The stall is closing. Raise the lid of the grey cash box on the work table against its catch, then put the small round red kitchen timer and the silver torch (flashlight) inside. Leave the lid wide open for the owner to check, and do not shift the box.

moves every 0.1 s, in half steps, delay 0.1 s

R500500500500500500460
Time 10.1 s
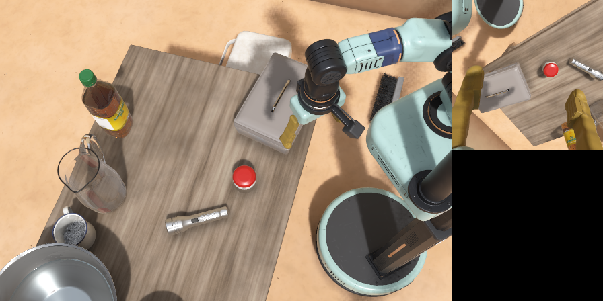C567 R525710346500600500411500454100e575656356

R502508508496500502460
R506518518492500506460
R507532532484502514500
R509548546478502520500
R511562558472502523470
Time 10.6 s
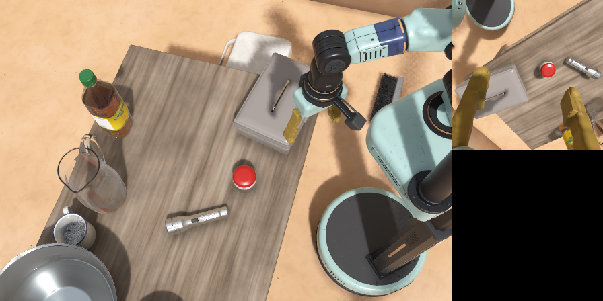C567 R526717352491599489411487456062e582653361

R513570566469504529500
R515570566471506531500
R515562560477508532500
R515556554483508528500
R517552548487508526500
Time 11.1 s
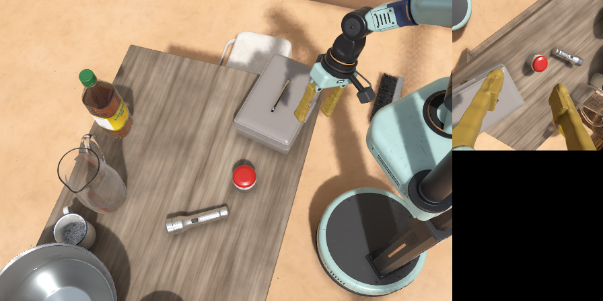C567 R530734368464587467418454467058e587652369

R515550546487508524500
R515548544489510526500
R515550544489512528500
R517554546491512530500
R521560548493516534500
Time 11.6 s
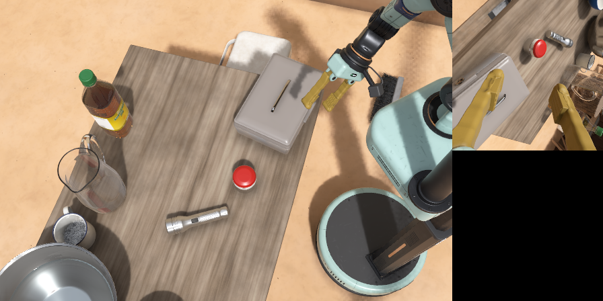C567 R534748380441571462430431481058e582659387

R523568552493522540500
R525570551497528544500
R527568543501532546500
R527560531505536544500
R526552519507536536500
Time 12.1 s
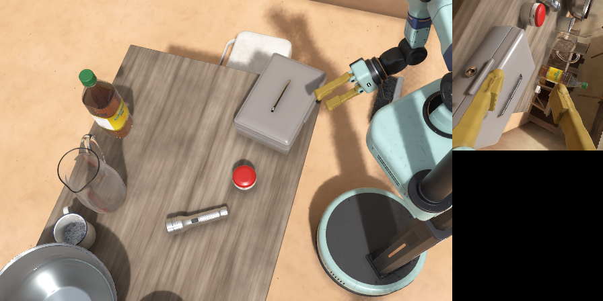C567 R541765391410539480460408498058e592692415

R522540510507530528500
R514530508508522520500
R508520506506514512500
hold
hold
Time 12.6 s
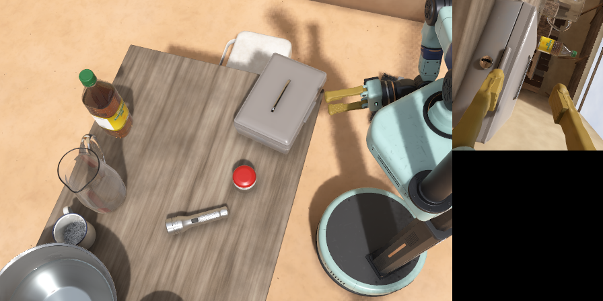C567 R544772393403523499477403498058e602712416

hold
R496516500
R490530500
R478538498
R466536495
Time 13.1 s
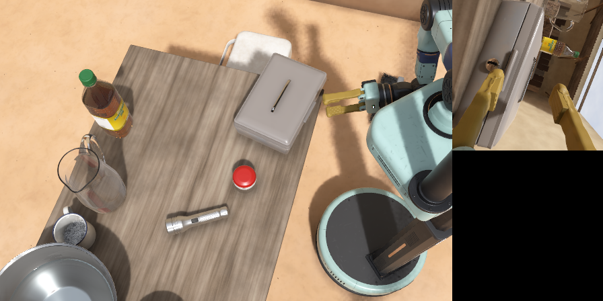C567 R542777393403524498476403498058e598717415

R460526495
R462514497
R468506499
R478502500
R490500502
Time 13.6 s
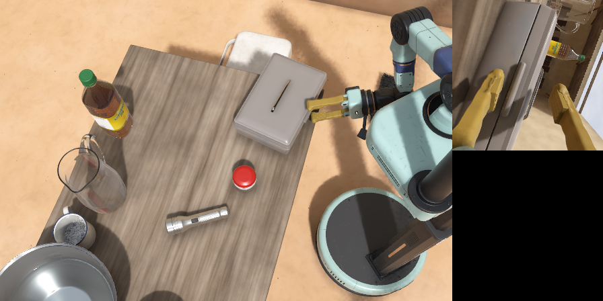C567 R533781392403524498476403498058e584720412

R498498502500500500500
hold
R500500500
hold
R500496500
R500486500
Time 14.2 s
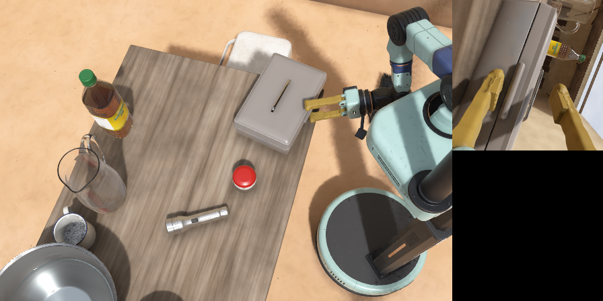C567 R532781393403524498476403498058e584719412

R500476500
R500470500
R498462500500500500500
R494452502500500498500
R490442504500500496500
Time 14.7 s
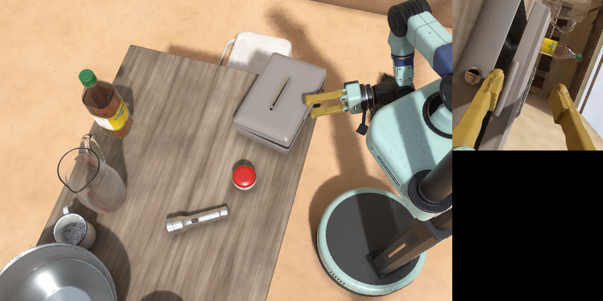C567 R532772393403526498474403499058e582710413

R484434508500500496500
R474428513500500496500
R464424519500500496500
R452424523500500496500
R439426527500500496500
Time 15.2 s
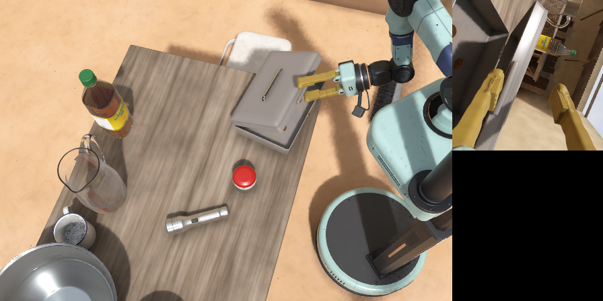C567 R524753397405532498468405499058e576685406

R429434533500500496500
R425444538500500494500
R423454542502500494500
R421462544502500494500
R425474542500500496500
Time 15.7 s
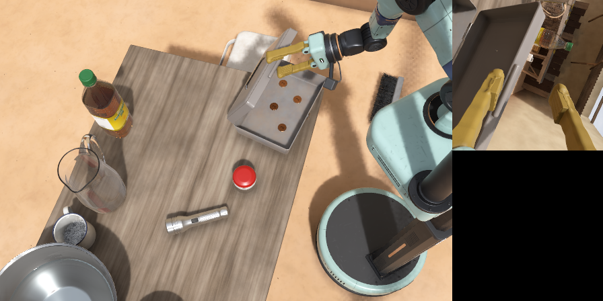C567 R505739406408538497462408498058e573670394

R431484539500502496500
R439496535500502496500
R447504531502502496500
R464508523502502496500
hold
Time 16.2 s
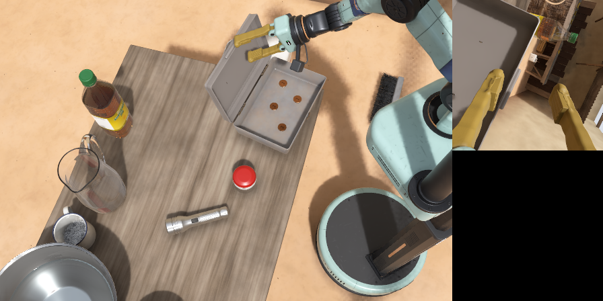C567 R489738415409542498458409498058e568675393

R500504504
hold
hold
hold
hold
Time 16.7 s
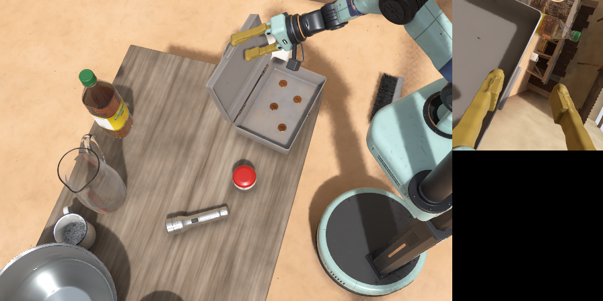C567 R489738415409542499458409498058e568675394

R500502500
R500502500
hold
hold
R516494502500500500530
R534488501498500498500
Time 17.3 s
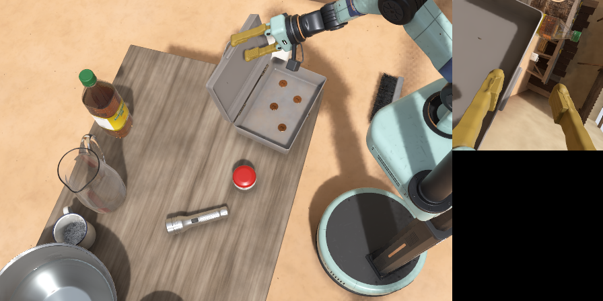C567 R489738415409542499458409498058e568674394

R546490487492502492500
R547498469482504482500
R527520447473508469500
R504542426465512461500
R488552414461514457500
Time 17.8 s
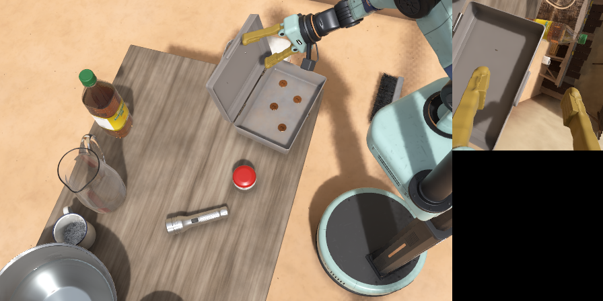C567 R499739408417556496444418514088e571667388

R484554412463516459500
R486554416467518461500
R488552420469518465500
R488550424471518469500
R486548426473520469500
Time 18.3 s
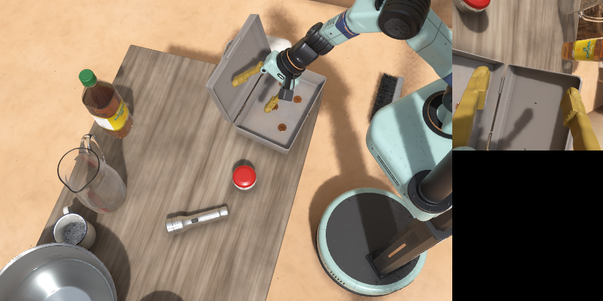C567 R494754385439578486426450546088e561671379

R488548426475522471500
R490548424475522473500
R492548422477522474500
R494546424481524474500
R493542430482522478500
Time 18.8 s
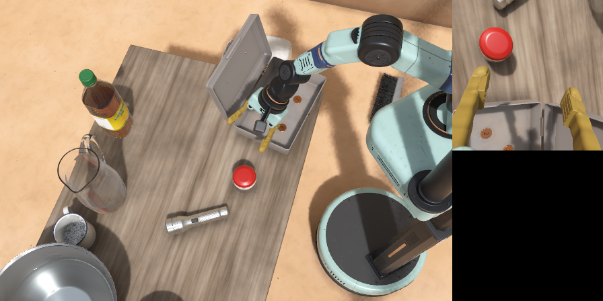C567 R491767365456587478429481568088e552681370

R493538438484520480500
R495530452488516484500
R497522466492512488500
R498512482494508494500
R500504494
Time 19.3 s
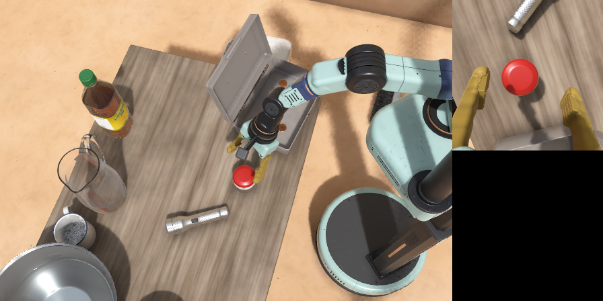C567 R489775352466591475439499579088e549689365

hold
hold
hold
hold
R500498500
hold
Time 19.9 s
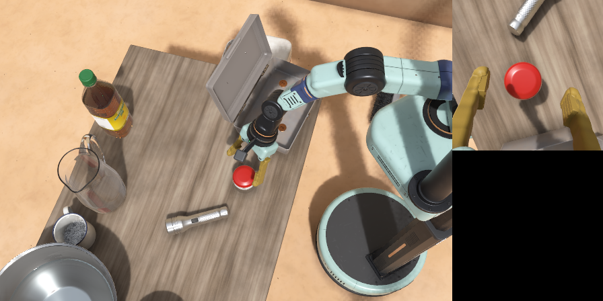C567 R489775352466591475440500580088e549689365

R502498500
hold
hold
R500500500
R500504500
R506520502
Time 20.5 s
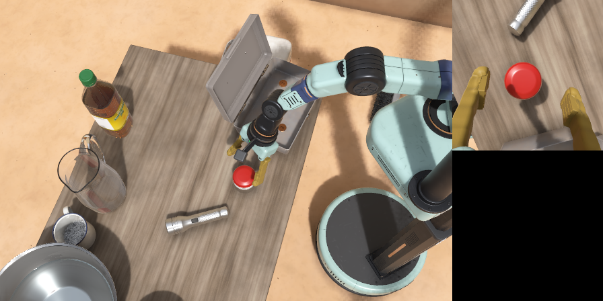C567 R489775352466591475440500580088e549689365

R510540502
R504558498
R496568494
R492566492
R488556492
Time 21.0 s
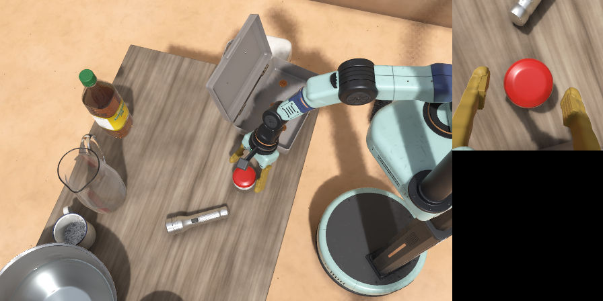C567 R489790351466591475440500580088e547701364

R488542494
R492528496
R496514498
hold
hold
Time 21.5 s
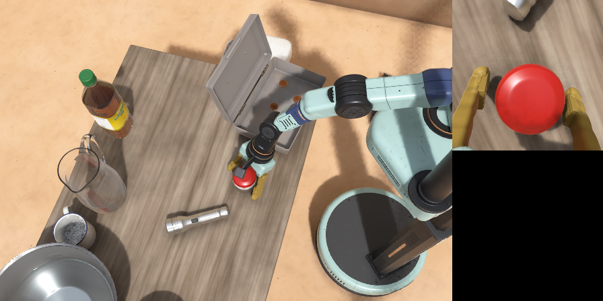C567 R487797350466591475440500580088e547710364

hold
R500500500500500500460
R500500500500500500460
R502500500500500500460
hold
R500500502500500500460
R500500502500500500490
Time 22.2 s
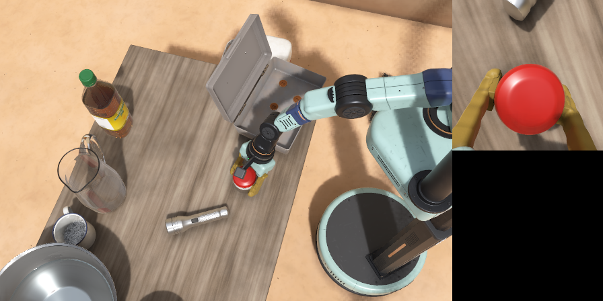C567 R487797350466591475440500580061e547710364

R500492502500500500490
R502480502500500500490
R504466502
R508454502
R508448502
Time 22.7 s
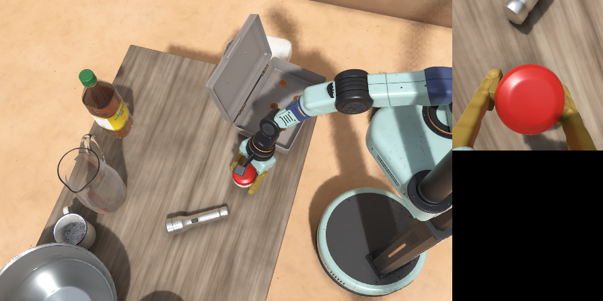C567 R488791350466591475440499580061e547703364

R508452504
R506464504
hold
hold
hold
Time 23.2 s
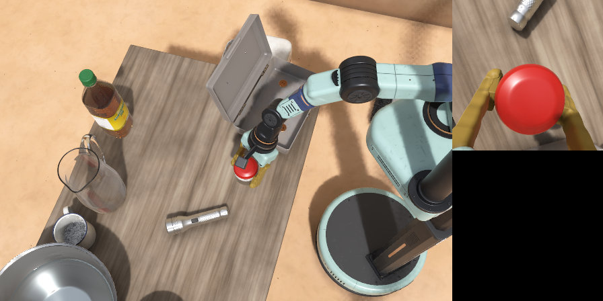C567 R489783351466591475440500580061e547696364

hold
R506488514500498500500
R511476530500494498500
R517466546500492498500
R523458560500492498500
R528448573500490498500
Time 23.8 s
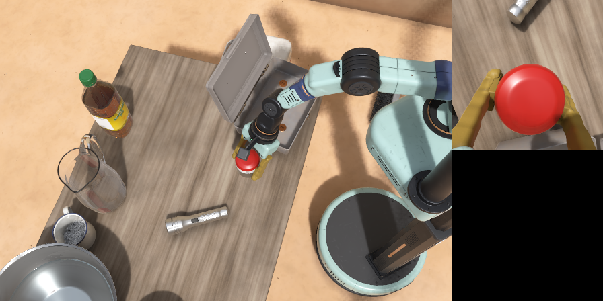C567 R491778358468591473436500577061e549689370

R534438581500488498500
R534434585500488498500
R534436585500488500500
R530442577500490500500
R529452563502492500500
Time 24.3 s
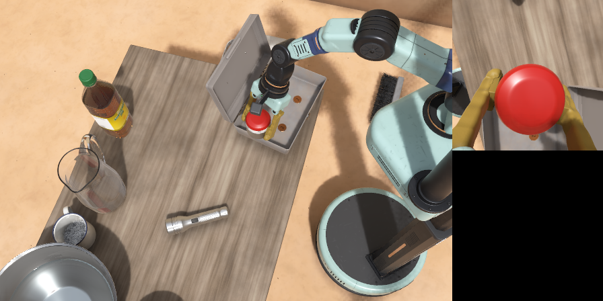C567 R500762379470591469429501570061e557679382

R523462548502494500500
R515472534502496502500
R508484518
R504494506
hold
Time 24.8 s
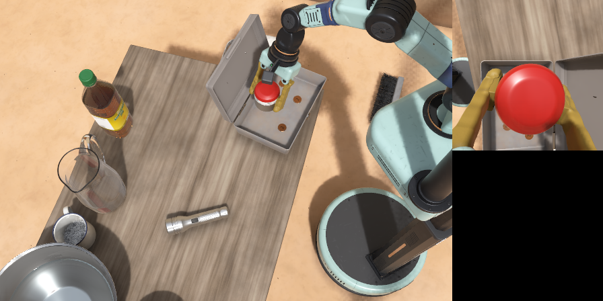C567 R504755389471591469426499568061e560676385

hold
R500502500
R502510500e500514500
R502522500e500526500
R502534500e500536500
R500544500e498544502
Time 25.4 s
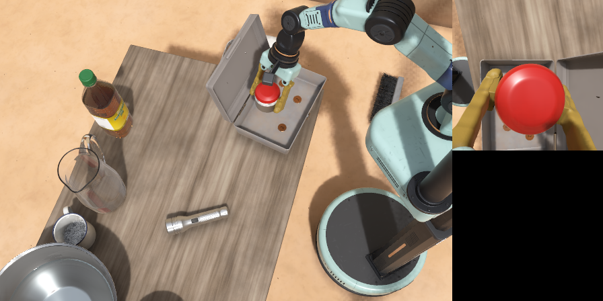C567 R504758389471591469426499568061e560681385

R500554500e496552502
R500554500e496552502
R502548500e498548500
R502544500e500546500
R502542500500500500500e500546500
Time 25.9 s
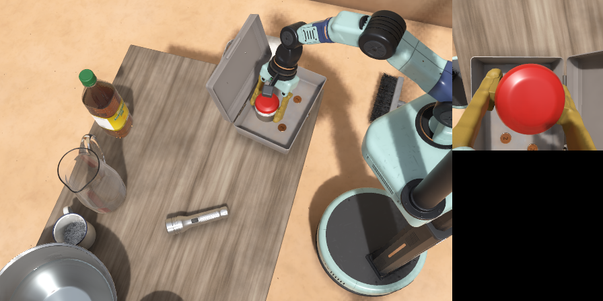C567 R504772389471591469426499568061e560694385

R500544500e498548500
R500544500e500546500
R502544500e500546500
R502544500e500544500
R502544500e500544500
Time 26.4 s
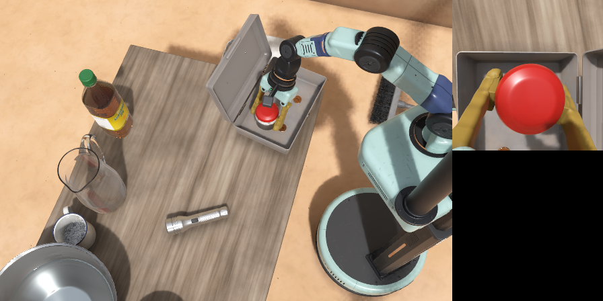C567 R504786389471591469426499568061e560706385

R500542500e500544500
R500540500e500544500
R500534500e502540500
R502524500e502532498
R502512500
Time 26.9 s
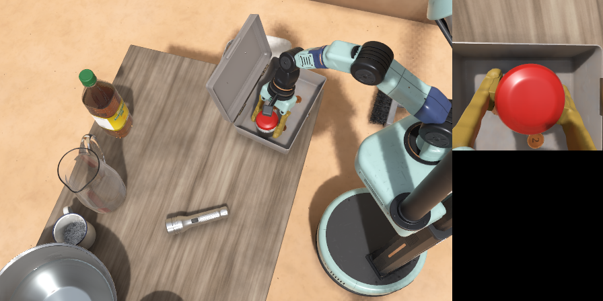C567 R504795389471591469426499568061e560717385

hold
hold
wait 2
R500500500500500500515
hold
hold
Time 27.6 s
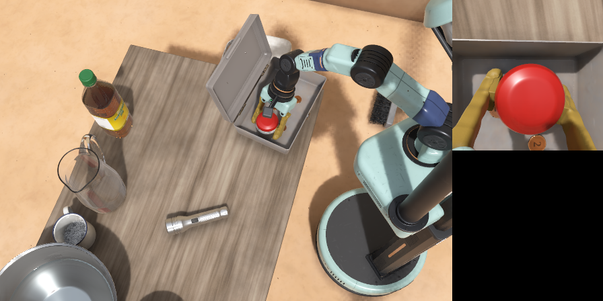C567 R504796389471591469426499568061e560717385

hold
hold
hold
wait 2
R506480504
R510456508
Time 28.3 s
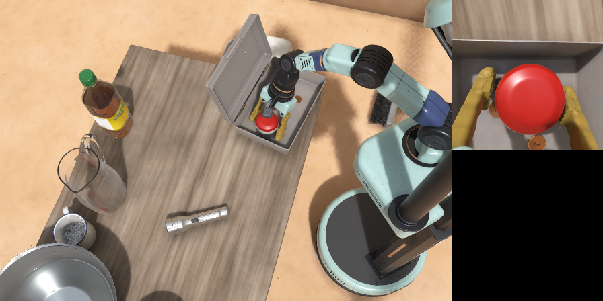C567 R504795389471591469426499568076e561716385

R510432510
R504422502500502500500
R475430465496510500500
R444448427494516502500
R422472404492522506500
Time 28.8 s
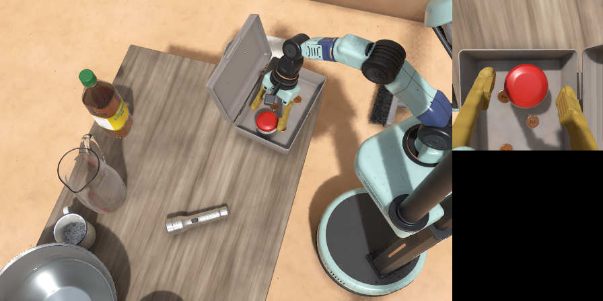C567 R502778385469590470430500571076e563710380

R414488398490524508500
R410494400488526512500
R410496402488526514500
R408498402488526518500
R408498400486528522500
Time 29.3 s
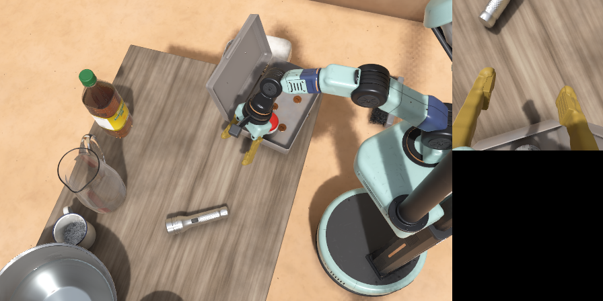C567 R479775360456585471447501585076e554718368

R410498398483528528500
R416498398481528532500
R426498406479524534500
R438498417479520532500
R451498435483516528500
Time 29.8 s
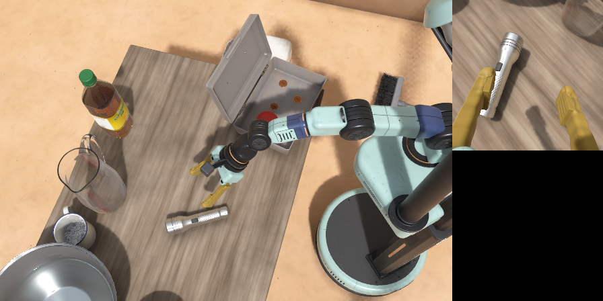C567 R458775335431567473468504595076e549730355

R465498451488510522500
R481500472492506514500
hold
hold
hold
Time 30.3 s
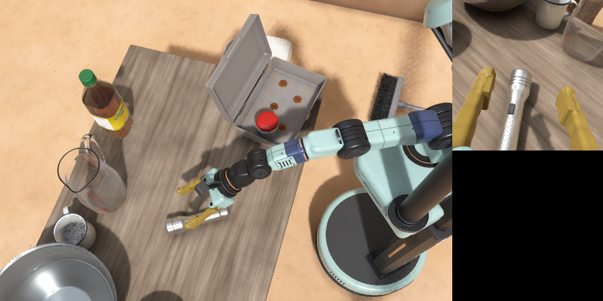C567 R452775327421556474474508596076e548735351

R502518496500500502473
R506538492
R506556492
R504562494
R504560494498500500500
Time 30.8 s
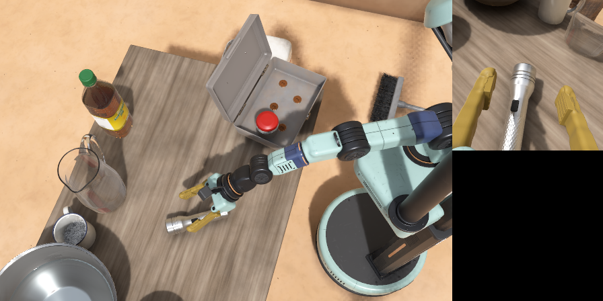C567 R453784325421555474474508596054e548739350

R502552494
R502538496
R502526498
R500514500
R500504500
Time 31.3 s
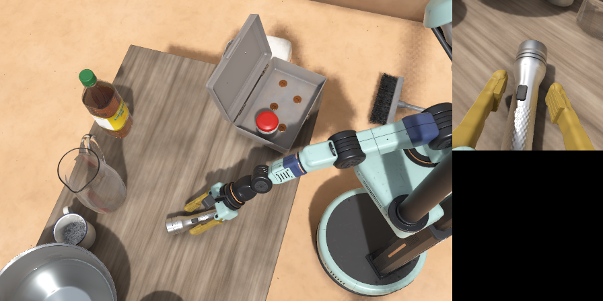C567 R453795324420555474474508596049e548747350

hold
hold
R500498500500500502460
R500500500500500502460
R500500500500500500460
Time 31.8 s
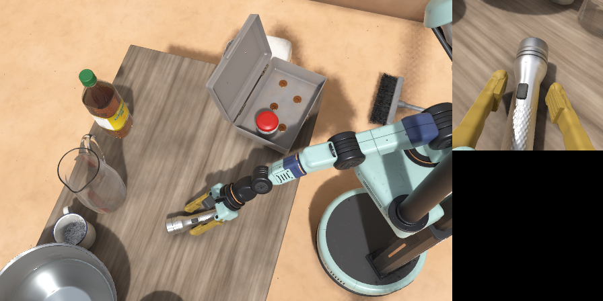C567 R453795324420554474474508596049e548748350

hold
R502498502500500500465
hold
R500492502
R500480502
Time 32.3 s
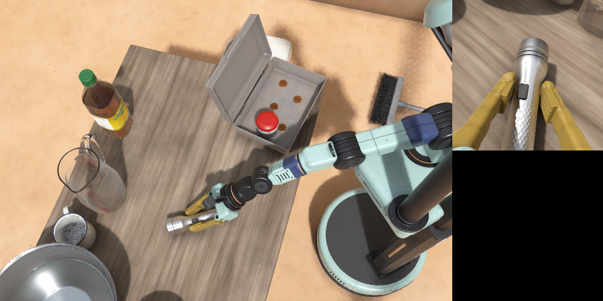C567 R453795324420554474474508596028e548747350

R500466502
R502452502
R504448502
R504450502
R502464502
